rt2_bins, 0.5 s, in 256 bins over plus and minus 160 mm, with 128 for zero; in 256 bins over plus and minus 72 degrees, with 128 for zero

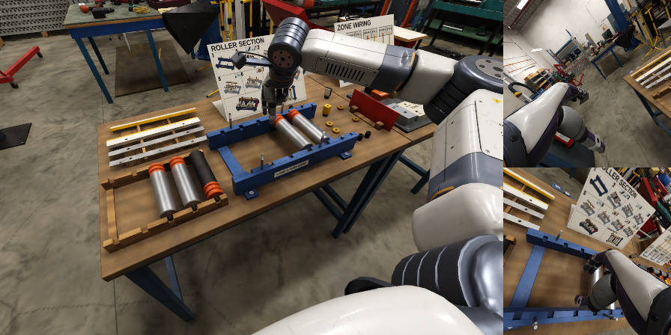R 581 -330 190, -13 4 -99, 92 -36 -14, 54, tips 15 12 124, 24 81 125, 6 81 125, -10 40 66, -21 39 59. L 441 395 374, 42 0 -91, -91 0 -42, 96, tips 15 12 123, 21 -106 124, 4 -106 125, -13 -107 122, -28 -104 102. Base. Camera 122 -37 539, 61 -31 -72, -45 -89 0

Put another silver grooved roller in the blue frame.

0 123 176 129 128 127 163 112 128 128 128 128 128 128 128 128 128 128 128 128 128 128 128 128 128 128 128 128 128 0 128 128 128 128 128 128 128 128 128 128 128 128 128 128 128 128 128 128
